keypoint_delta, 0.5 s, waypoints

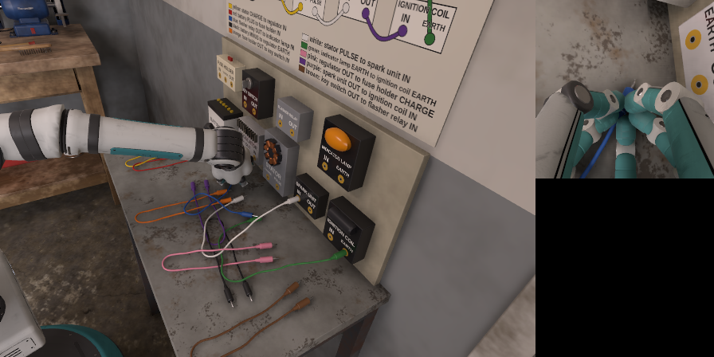R -64 531 753, 2 71 71, 94 22 -24, 9, tips 0 -12 145, 11 -4 144, 7 10 144, -7 11 144, -12 -5 145. Base. Camera 553, 3 59 80, 100 -5 0

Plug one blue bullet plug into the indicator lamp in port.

R500500500489497503511502497t500493502i506498503m504505503r495504502l494500502 B500500500
